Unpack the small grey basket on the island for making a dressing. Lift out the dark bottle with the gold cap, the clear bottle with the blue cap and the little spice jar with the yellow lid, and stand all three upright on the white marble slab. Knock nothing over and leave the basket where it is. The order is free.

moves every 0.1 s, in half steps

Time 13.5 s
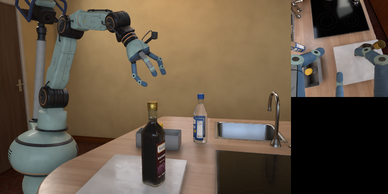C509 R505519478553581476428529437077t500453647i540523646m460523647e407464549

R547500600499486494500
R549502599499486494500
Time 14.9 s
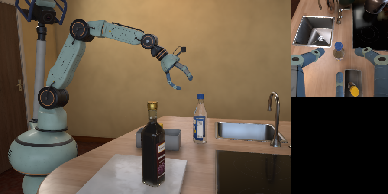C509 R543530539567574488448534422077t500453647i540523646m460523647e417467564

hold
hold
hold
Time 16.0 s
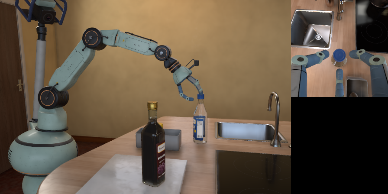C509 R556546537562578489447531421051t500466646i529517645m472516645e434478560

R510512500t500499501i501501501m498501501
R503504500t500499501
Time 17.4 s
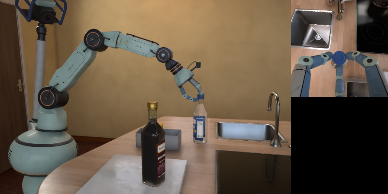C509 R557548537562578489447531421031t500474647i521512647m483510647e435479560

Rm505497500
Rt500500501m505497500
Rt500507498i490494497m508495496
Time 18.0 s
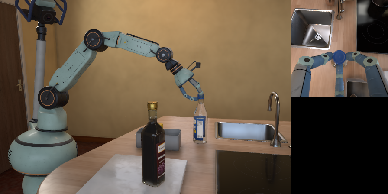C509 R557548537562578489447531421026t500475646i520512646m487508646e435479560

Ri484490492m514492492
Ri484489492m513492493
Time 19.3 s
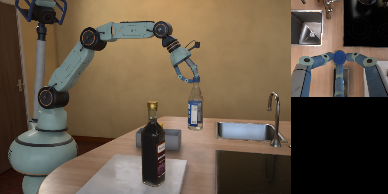C509 R547524517552584488439527425025t500476646i519512646m487507645e432478552

R448462411500508500500
R446470410500508500500i481481486
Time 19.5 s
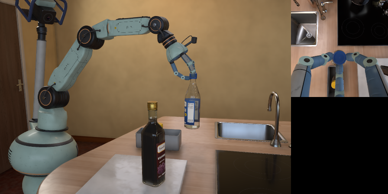C509 R542520507552584486437527427025t500476646i519512646m487507645e430476549

R443482408500508500500
R445494409500508500500
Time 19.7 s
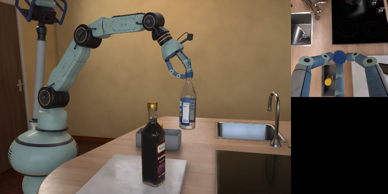C509 R536519497552584485435527429025t500476646i519512646m488507645e427475546

R443506408500508500500
R444518410500508500500
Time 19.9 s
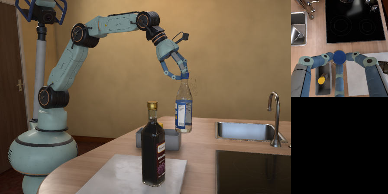C509 R532519489551584484433527431025t500476646i519512646m488507645e425474543

R444530416498508499500i481481486m518490488
R445544422497506500500
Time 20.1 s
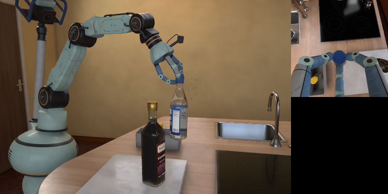C509 R526522480551584483431527433025t500476646i519512646m488507645e423474540

R453554432500506500500
R461560445
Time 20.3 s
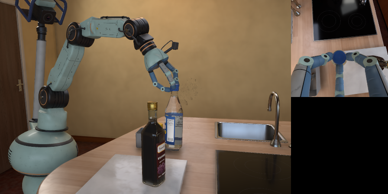C509 R519530469550584481430527434025t500476646i519512646m488507645e421474537

R471554465500504500500
R483540483
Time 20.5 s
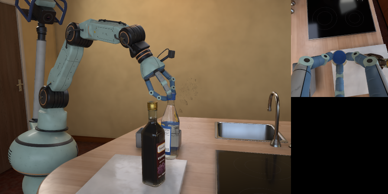C509 R516537465550584481429527435025t500476646i520512646m488507645e421474535

R492520494i480480486m517490490
R496506499
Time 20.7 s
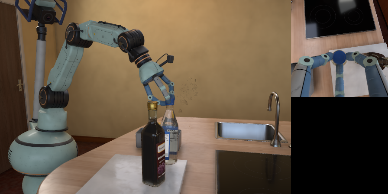C509 R515540464550584480428527436025t500476646i520512646m488507645e421475535

R497496500
hold
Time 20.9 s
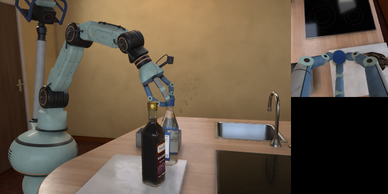C509 R515540464550584480428527436025t500476646i520511646m488507645e421475535

hold
hold
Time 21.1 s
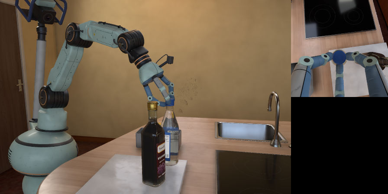C509 R515540464550584480428527436025t500476646i520511646m488507645e421475535

hold
hold
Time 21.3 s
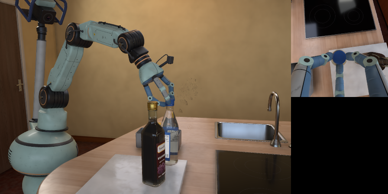C509 R515540464550584480428527436025t500476646i520511646m488507645e421475535

R498492503i480480485m516491490
hold
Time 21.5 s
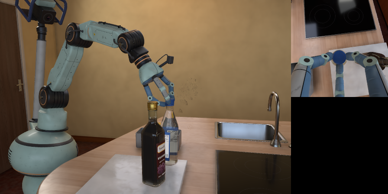C509 R515540464550584480428527436025t500476646i520511646m488507645e421475535

hold
hold
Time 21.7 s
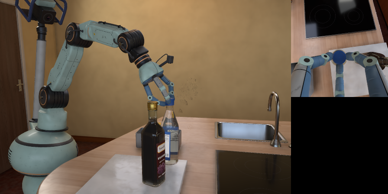C509 R515540464550584480428527436025t500476646i520511646m488507645e421475535

R497496500
R497500500
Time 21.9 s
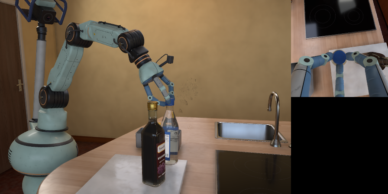C509 R515540464550584480428527436025t500476646i520511646m488507645e421475535

R497504500m515491491
R499506502
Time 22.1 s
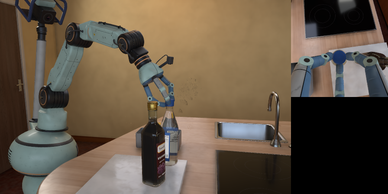C509 R515541464550584480428527436025t500476646i520511646m488507645e421475535

R499504502
R497504500498500499500
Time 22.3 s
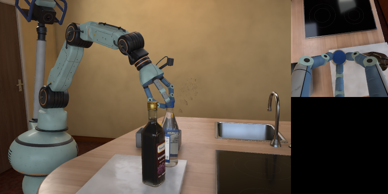C509 R515542464550585480428527436025t500476646i520511646m488507645e421475535

R497504500
R499504502
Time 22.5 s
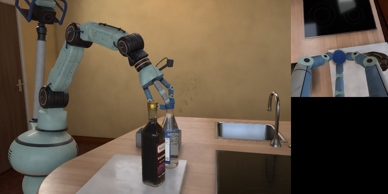C509 R515543464550584480428527436025t500476646i520511646m488507646e421475535

R499506502i481479485m514492492
R499506502
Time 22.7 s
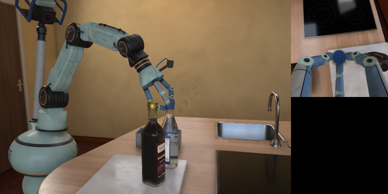C509 R515543464550584479428527436025t500476646i520511646m488507645e421475535

R499494502
R500494500
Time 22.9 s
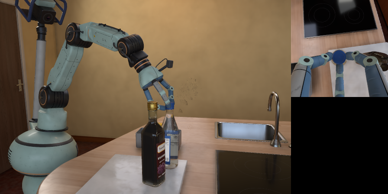C509 R515543464550584480428527436025t500476646i521510646m489507645e421475535

hold
Rt501520490m512492492
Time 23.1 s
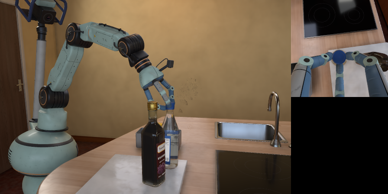C509 R515543464550584480428527436025t500476646i521510646m489507645e421475535

hold
hold
R500500500t501516493i482486489m510493495
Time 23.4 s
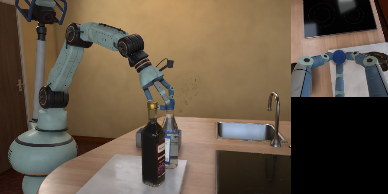C509 R515543464550584480428527436025t500476646i521511646m488507645e421475535

R499500502500500500500t500506498i493493497m504497498
Rt500499500i501500500m499500500
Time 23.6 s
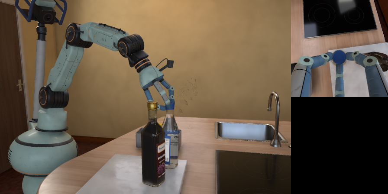C509 R515543464550584480428527436025t500475646i520511646m488507646e421475535

Rt500497500i503501500m498502500
Rt500496500i504502500m496502500
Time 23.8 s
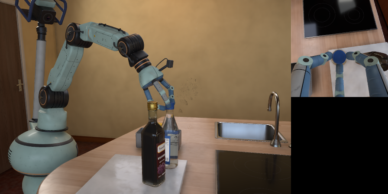C509 R515543464550584480428527436029t500473646i522512647m487508646e421475535

Rt500484500i513507500m479512500
Rt500479500i519511500m471516500
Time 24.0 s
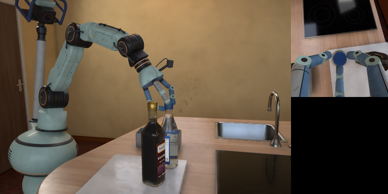C509 R515543464550584480428527436040t500468647i526514647m481511646e421475535

Rt500486500i515509500
Ri508505500m489506500
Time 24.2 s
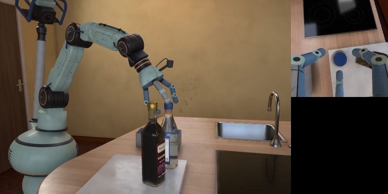C509 R515543464550584480428527436073t500454647i538521647m462522646e421475535

hold
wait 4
R501500498
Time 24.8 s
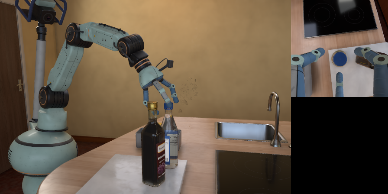C509 R515543464550584480428527436077t500454647i540523647m459523647e421475535

R501502498
hold
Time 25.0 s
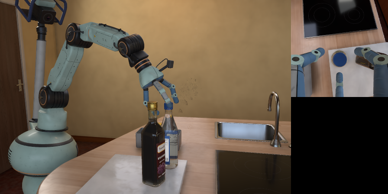C509 R515544464550584480428527436077t500454647i540523647m459523647e421475535

hold
hold
R493488503500498500500
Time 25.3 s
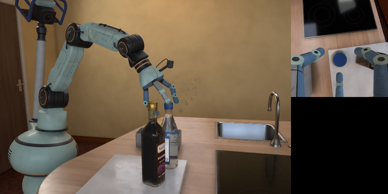C509 R515544464550584480428527436077t500454647i540523647m459523647e421475535

R484478508502496501500
R468466524500494500500
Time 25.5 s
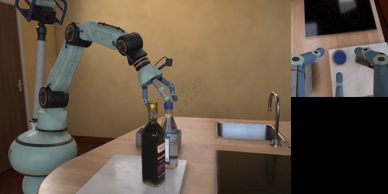C509 R514541465550584481429527435077t500454647i540523647m459523647e420474535

R455462542500490497500
R447470563498486496500
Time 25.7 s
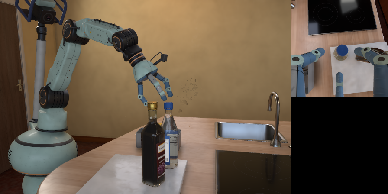C509 R509537469552584482432527432077t500454647i540523647m459523647e415470540

R447488578498484496500
R452508584499482494500
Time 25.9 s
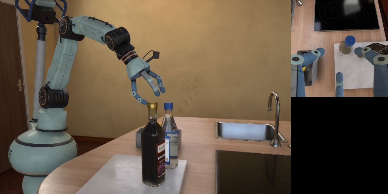C509 R503536477554582484436528428077t500454647i540523647m459523647e409465547

R460524584500480493500
R464534585500478493500
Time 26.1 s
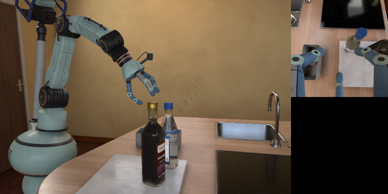C509 R499538486558581488443529423077t500454647i540523647m459523647e404462552

R469540584500478493500
R476546581500478493500
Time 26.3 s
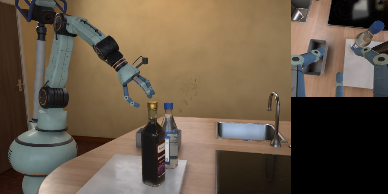C509 R495542496561579492450530419077t500454647i540523647m459523647e400460557

R482552580500478493500
R489554578501480496500
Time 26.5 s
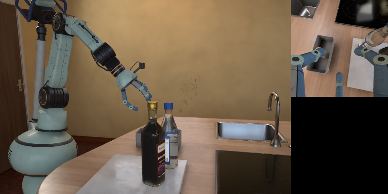C509 R493548505564577497457531415077t500454647i540523647m459523647e397459560

R495556580501480496500
R501552574502484494500
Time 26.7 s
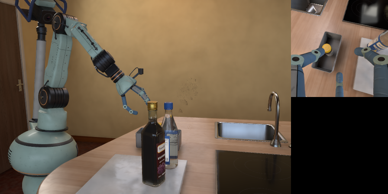C509 R492554514565576501464532412077t500454647i540523647m459523647e397459561

R503546564501488496500
R503534547501492498500
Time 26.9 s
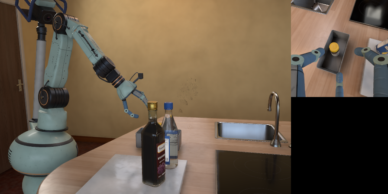C509 R492559521566575504468533411077t500454647i540523647m459523647e398459562

R502522531501496498500
R501510516
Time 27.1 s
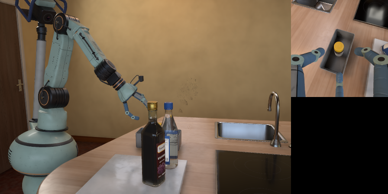C509 R493561524567574505470533411077t500454647i540523647m459523647e398459562

hold
hold
hold
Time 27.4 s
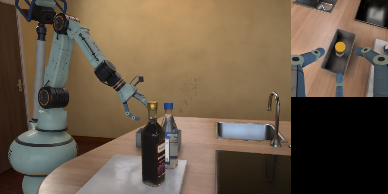C509 R493562525567574505470533411077t500454647i540523647m459523647e398459562

R506510499
R516524499500498503500t500503500i497498500m504498500
